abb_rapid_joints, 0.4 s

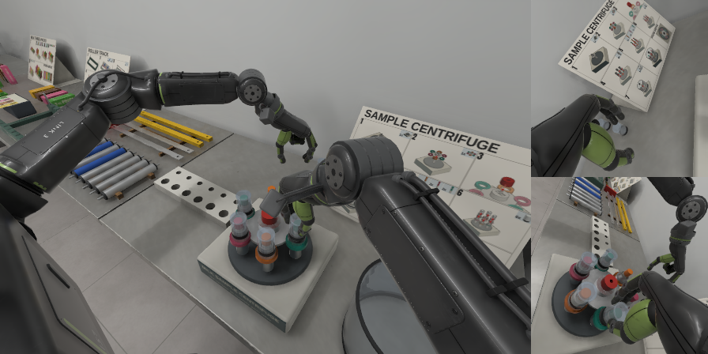R joints 112 54 -93 111 112 -61 -10, 432 -128 187, 3 1 -100, 39 92 2, 22, tips 15 25 124, 24 60 125, 7 64 125, -10 43 56, -22 42 51. L joints 111 16 -109 62 111 -51 4, 634 25 158, 0 0 -100, -77 64 0, 48, tips 15 -15 124, 24 -79 125, 6 -79 125, -10 -40 66, -22 -40 59. Torso joints 331. Base. Camera 164 -307 550, 57 54 -62, 67 -74 -3
T_ROB_R: MoveAbsJ [112.0,54.1,-92.9,111.1,112.4,-61.4,-10.4], vmax, fine, tool0;
T_ROB_R: g_MoveTo 22.3;
T_ROB_R: Set_thumb [15.2,25.0,124.2];
T_ROB_R: Set_index [23.5,60.4,125.4];
T_ROB_R: Set_middle [6.6,64.3,125.1];
T_ROB_R: Set_ring [-10.0,43.2,55.7];
T_ROB_R: Set_little [-21.9,41.9,50.8];
T_ROB_L: MoveAbsJ [110.5,16.1,-109.0,62.4,111.1,-51.2,3.8], vmax, fine, tool0;
T_ROB_L: g_MoveTo 48.2;
T_ROB_L: Set_thumb [14.8,-15.4,124.3];
T_ROB_L: Set_index [24.0,-78.7,125.3];
T_ROB_L: Set_middle [6.1,-78.5,125.4];
T_ROB_L: Set_ring [-10.1,-39.9,65.7];
T_ROB_L: Set_little [-21.7,-39.5,59.2];
Set_torso [331.1];
Set_base [0.0,0.0,0.0];

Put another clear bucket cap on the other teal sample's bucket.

T_ROB_R: MoveAbsJ [111.6,54.4,-93.0,111.6,111.9,-60.9,-10.2], vmax, fine, tool0;
T_ROB_R: g_MoveTo 7.3;
T_ROB_R: Set_thumb [17.3,47.5,117.3];
T_ROB_R: Set_index [21.8,48.7,121.2];
T_ROB_R: Set_middle [5.6,51.7,120.0];
T_ROB_R: Set_ring [-9.9,43.0,55.7];
T_ROB_R: Set_little [-21.5,41.7,51.1];
T_ROB_L: g_MoveTo 48.1;
T_ROB_L: Set_thumb [14.8,-15.5,124.3];
T_ROB_L: Set_middle [6.1,-79.3,125.3];
T_ROB_L: Set_ring [-10.1,-39.9,65.1];
T_ROB_L: Set_little [-21.6,-39.5,59.3];
Set_base [-0.1,0.0,0.0];
